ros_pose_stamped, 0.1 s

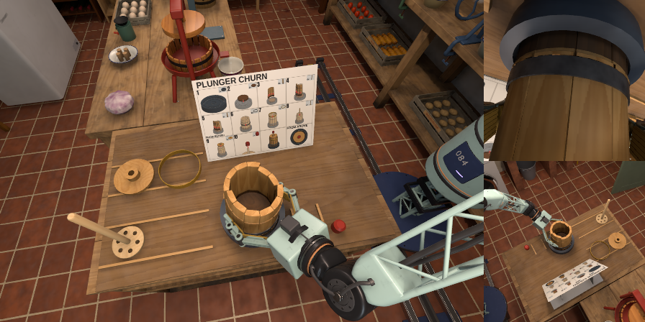R 960 57 943, 43 -75 -50, 87 50 0, 152. Camera 1009 291 1593, -6 -50 -86, -99 16 -2
pose: {position: {x: 0.9596, y: 0.0572, z: 0.9427}, orientation: {x: 0.432, y: 0.751, z: -0.251, w: 0.431}}
gripper: {position: 0.1518}

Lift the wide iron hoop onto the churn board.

pose: {position: {x: 0.9605, y: 0.0566, z: 0.9415}, orientation: {x: 0.434, y: 0.750, z: -0.248, w: 0.433}}
gripper: {position: 0.1760}
